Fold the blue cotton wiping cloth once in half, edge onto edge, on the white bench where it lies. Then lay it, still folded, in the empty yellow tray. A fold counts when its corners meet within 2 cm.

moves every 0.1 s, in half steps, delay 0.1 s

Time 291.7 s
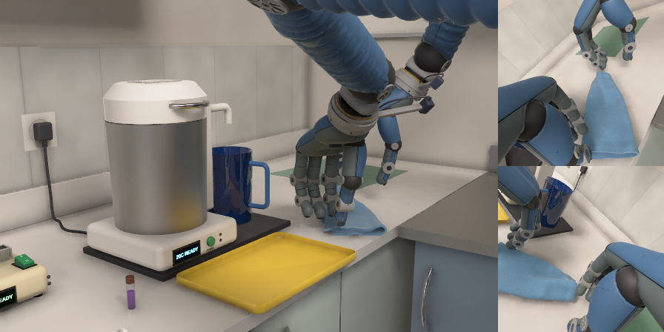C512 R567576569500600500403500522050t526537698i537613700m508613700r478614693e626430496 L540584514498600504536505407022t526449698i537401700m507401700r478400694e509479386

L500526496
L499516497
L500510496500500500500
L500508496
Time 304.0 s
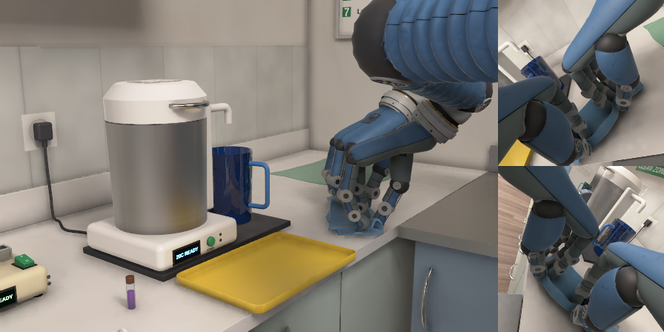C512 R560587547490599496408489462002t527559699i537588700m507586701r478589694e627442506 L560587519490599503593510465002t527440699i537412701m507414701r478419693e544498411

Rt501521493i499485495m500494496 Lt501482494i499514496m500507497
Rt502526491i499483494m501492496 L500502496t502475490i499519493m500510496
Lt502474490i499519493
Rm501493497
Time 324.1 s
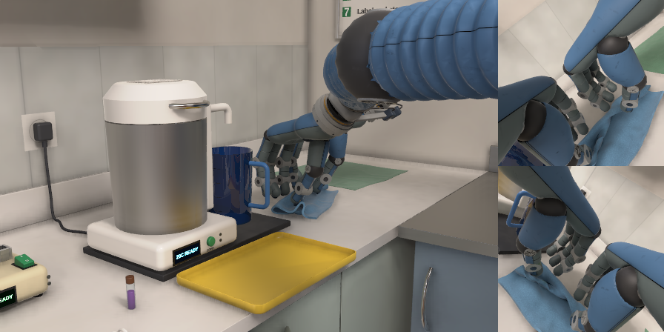C512 R533582578478597507403478509022t527551698i537600699m507599699r478597694e624450508 L521582553481597514563522426023t526449698i537401700m507401700r478400694e539503409

R497448498497500494500 L498452496495500493500
R497444498498500492500t500502500 L499450495495500493500
R498444499498500492500t501503500i500499500m500499500 L497450494498500492500
R499458497497500494500t500494502i500503501m500502501e465510480 L499460495499500495500
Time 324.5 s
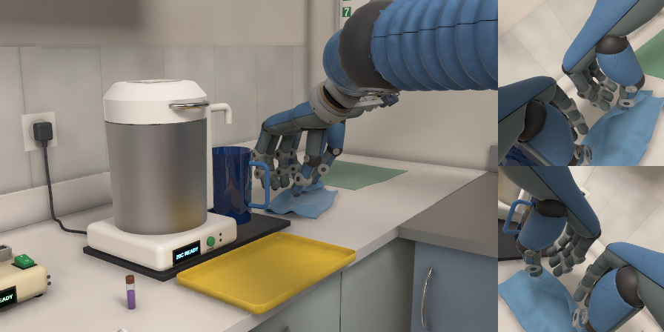C512 R533575578482598505402481509014t527558696i537597698m507598698r478595694e621445504 L520575553485598511564518425023t526449698i537401700m507401700r478400694e540499409

R499474497i500502501m500501501r500505500e473518491 L499474495
Ri500502501e479524500 Le530516513
R501494498r500504500
hold
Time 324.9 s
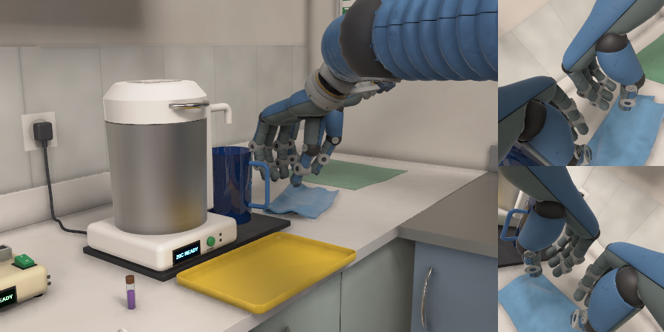C512 R533571578484599504402484509020t527552698i537599699m507599699r478599694e619444502 L520571553488599510565516425023t526449698i537401700m507401700r478400694e540497410

Rt500499500
hold
hold
hold
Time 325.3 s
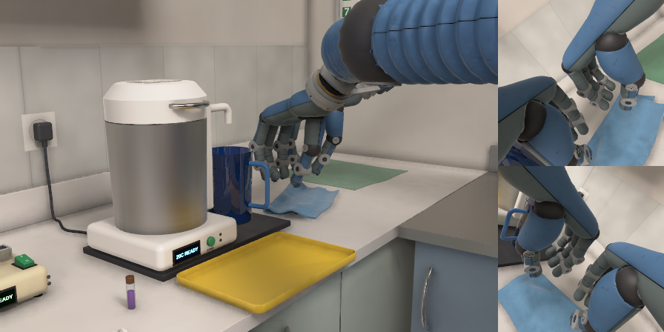C512 R533571578484599504402484509022t526551698i537599700m507599699r478600694e619444502 L520571553487599510565516425023t526449698i537401700m507401700r478400694e540498409

R516498500499502497500 L515498486499498497500
R535502504500502493500 L531502479496496495500
R558506508499502490500 L549506468492494493500
R570508511499504490500 L559508463491492492500
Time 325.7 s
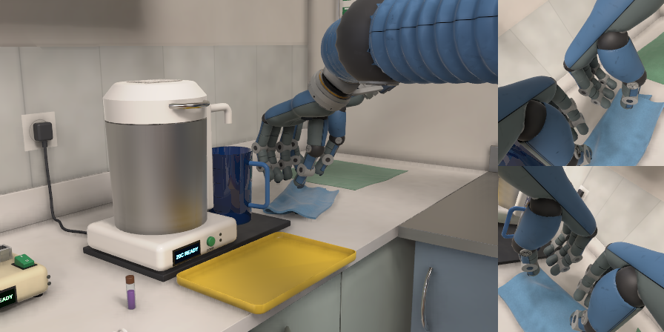C512 R537572579487599504401487510022t526551698i537599700m507599699r478600694e620443502 L524572551489599509566514426022t526449698i537401700m507401700r478400694e539498409

R577514510498504487500 L565512459489492491500e528514512
R574518508496504486500 L564516461490492489500
R551514504 L545514471
L524508482494498494500
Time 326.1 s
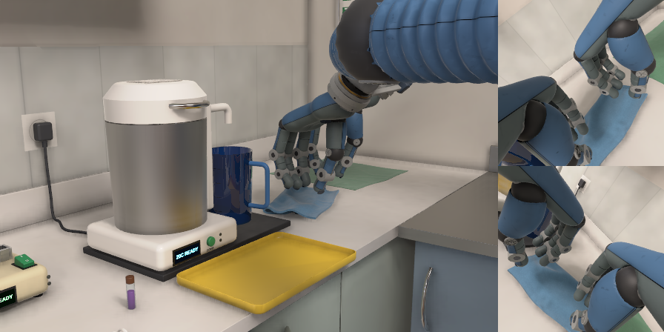C512 R549575581493600503401492512022t526551698i537599700m507599699r478600694e622442502 L533574546493600504570508429022t526449698i537401700m507401700r478400694e539498409

hold
hold
hold
L501496494
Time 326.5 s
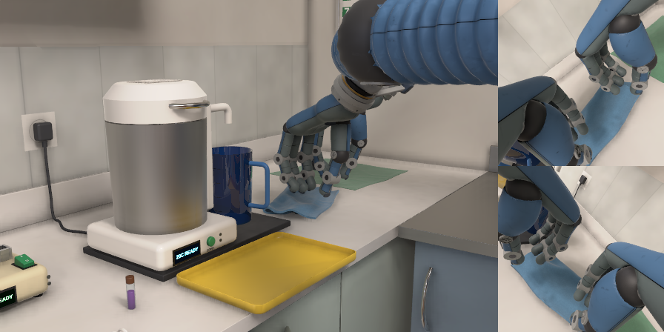C512 R550575581494600502401494513022t526551698i537599700m507599699r478600694e622443502 L535575545494600502570505429022t526449698i537401700m507401700r478400694e540498409

hold
R505500496501500498500 L504500493
R514518492499500495500 L513518489499500495500
R523540488497500489500 L522540485496500491500
R523552488 L522552485496500491500
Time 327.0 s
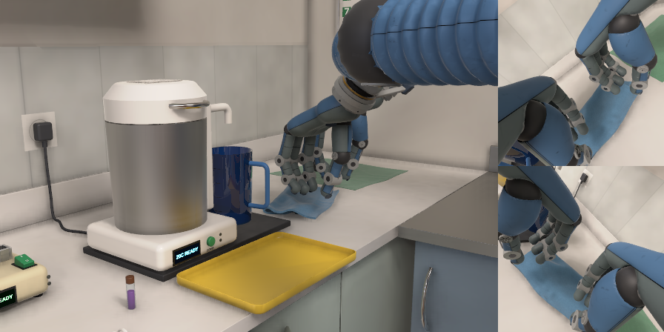C512 R552577581496600502401496513022t526551698i537599700m507599699r478600694e621443502 L536577544496600502570504429022t526449698i537401700m507401700r478400694e539499409

R516550493497500494500 L517550491497500494500
R507532495499500497500 L508532493
R505516496 L504516493
hold
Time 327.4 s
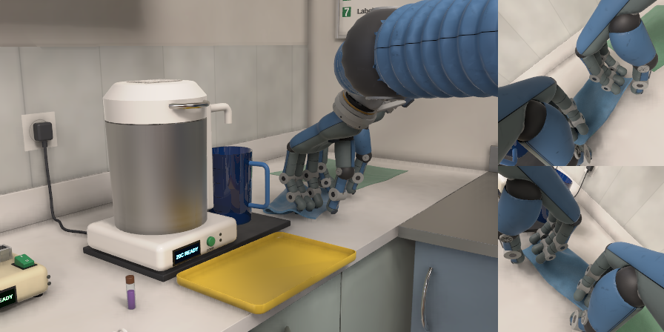C512 R555586580500600500401500512022t526551698i537599700m507599699r478600694e620448504 L539586543500600499570500429022t526449698i537401700m507401700r478400694e541503410

R500498496 L501498494
L501498494
hold
hold
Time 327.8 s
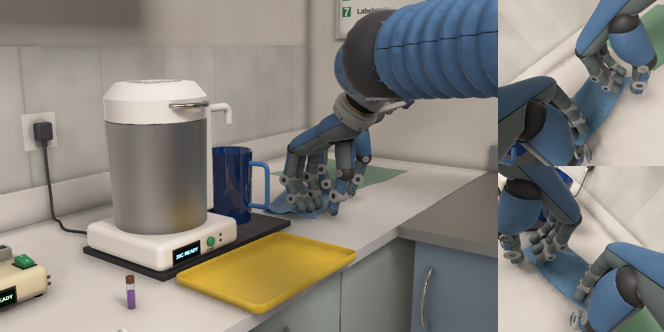C512 R554586580500600500401500512022t526551698i537599700m507599699r478600694e620448504 L539586543500600500570500429022t526449698i537401700m507401700r478400694e541503410

R502496497
hold
hold
hold
R502498497 L500498496
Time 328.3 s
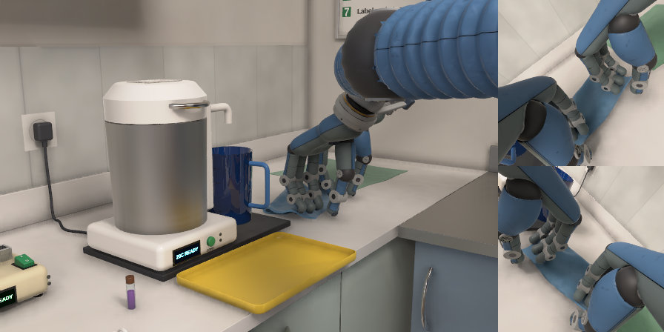C512 R555586580500600500401500512022t526551698i537599700m507599699r478600694e620448504 L539586543500600500570500429022t526449698i537401700m507401700r478400694e541503410

L500500496
R502500497 L501502494
R499500497
hold
hold
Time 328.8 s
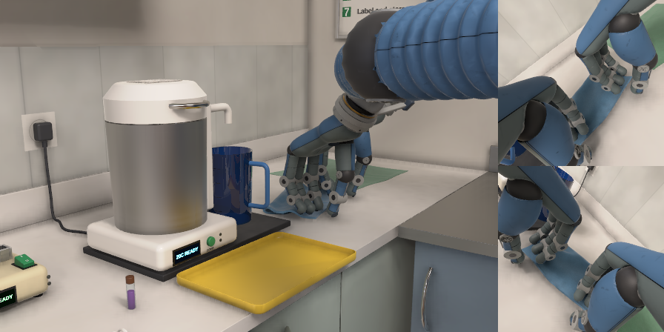C512 R555587580500600500401500512022t526551698i537599700m507599699r478600694e620448505 L539587543500600500570500429022t526449698i537401700m507401700r478400694e541503410

R502496497 L500498496i500501500
hold
hold
hold
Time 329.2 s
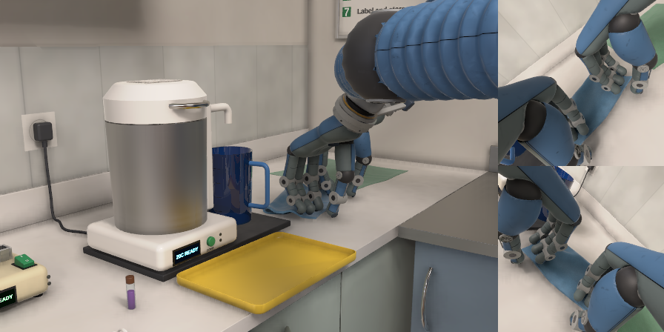C512 R554587580500600500401500512022t526551698i537598700m507599699r478600694e620449505 L539587543499600500570500429022t526449698i537401700m507401700r478400694e541503410

R500498496
L501498494
Li499500500
R502498497
Ri501501500 Lm500499500
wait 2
R507498492 L507498492i501500500
R518498485500502500500 L515500486
R531498479i500501501 L526498478501502498500
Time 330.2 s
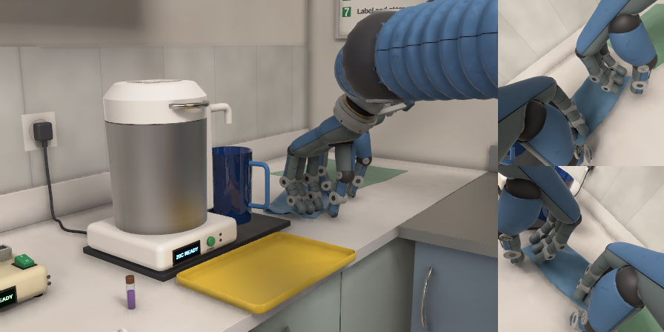C512 R555587579500600500401500512022t526551698i538599699m507599699r478600694e620448505 L539587543499600500570500429022t526449698i537401700m507401699r478400694e541503409

R541498473500504500500i499500501m500500501 L537498473500504500500
R545498471500504500500 L540498470
R547500467498504499500 L540498470498504499500
R547500467498504499500i500499499 L540498470498504499500
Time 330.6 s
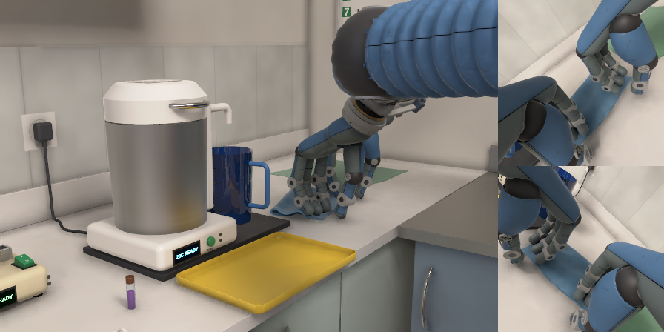C512 R561587576499600501401499515022t526551698i537600700m507599700r478600694e626442505 L545587539499600501569502428022t526449698i537401700m507401699r478400694e536502407

R546500469498504499500 L538500471497506498500
R537500476 L529500475m500501500
Rm500501500 L519498483
hold
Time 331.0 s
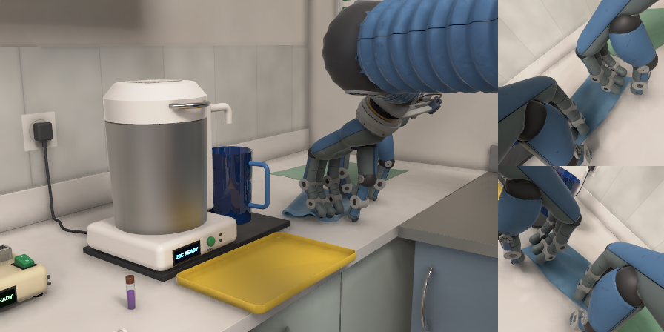C512 R567587572499600501401499517022t526551698i537599700m507599700r478600694e631438506 L550587536499600501567502426022t526449698i537401700m507401699r478400694e534501406

Rm500501499
hold
Li499500500
R502496497 L502496497
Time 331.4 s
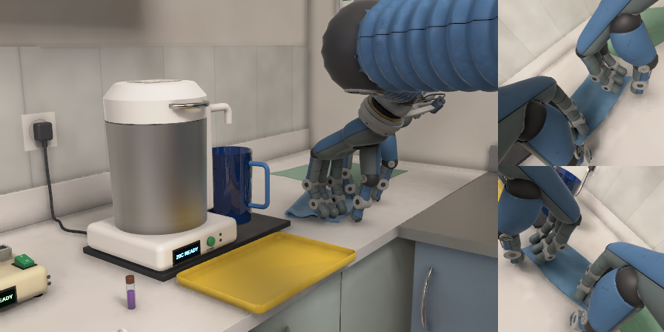C512 R568587571499600500401499517022t526551698i537599699m507599699r478600694e631438506 L551587535499600500567500426022t526449698i537401700m507402699r478400694e534501406

R500482496 L499484497
R499470497 L497470498m500499500
R497468498 L497468498
Rm500499500 Li501500500
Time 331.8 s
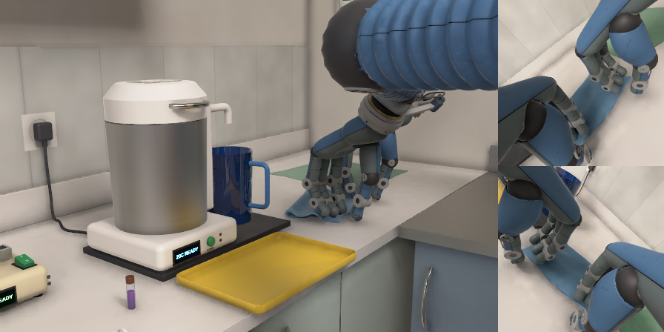C512 R568585571500600500401500517022t526551698i537599699m507600699r478600694e631436504 L551585535500600500567500426022t526449698i536401700m507401699r478400694e534499406

hold
hold
L500498496502500501500
hold
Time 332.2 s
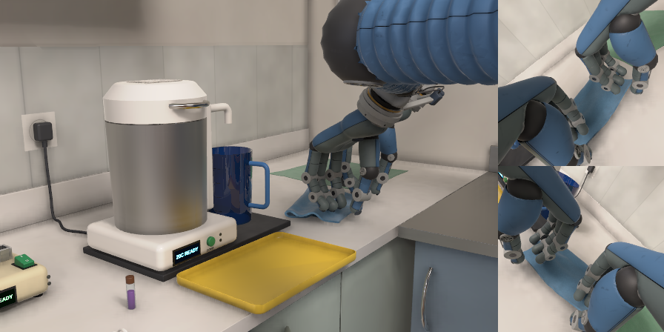C512 R568583571500600500401500517021t526551698i537599699m507599699r478600694e631436504 L550583535500600499567500426022t526449698i537401700m507401699r478400694e534498406

hold
hold
hold
R493486505502502504500t500495500i500505500m500505500r500505500e490518508 L490486501502496504500t500505500i500495500m500496500r500495500
